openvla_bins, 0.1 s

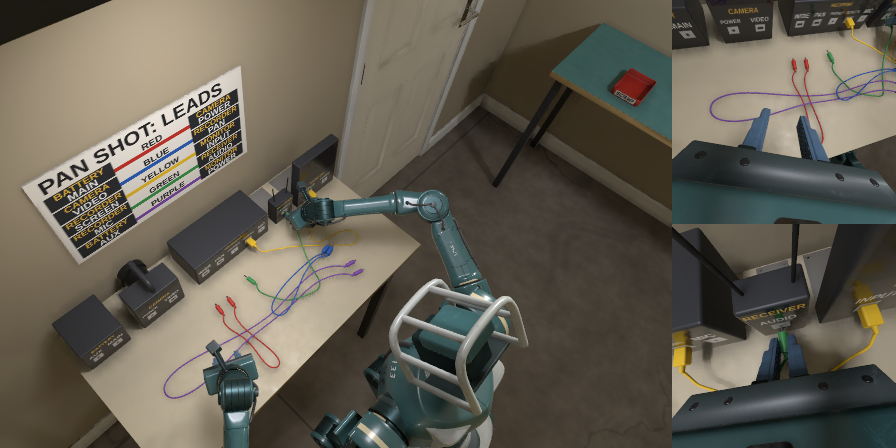R -143 -27 1518, -53 5 85, 68 -58 46, 11. L -263 327 1142, -31 -7 95, 92 -26 28, 38. Base. Camera 1316, 10 -54 -83

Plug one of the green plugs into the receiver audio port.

126 127 129 128 128 128 0 128 128 128 128 128 128 89 128 128 128
